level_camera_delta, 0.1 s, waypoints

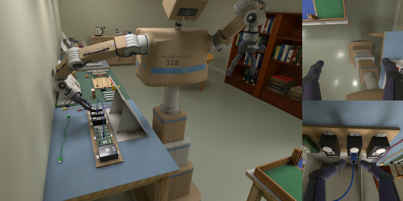R -371 610 1143, 63 73 26, -36 -1 93, 30, tips 0 -24 146, 0 23 146. L 434 255 887, 0 100 0, -93 0 -36, 126, tips 0 75 146, 0 -74 147. Base. Camera 705, 2 43 90, 100 -4 0

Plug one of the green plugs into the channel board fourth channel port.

R488484481496497508493t500505499i500492498 L499500501500500500500 B500500500
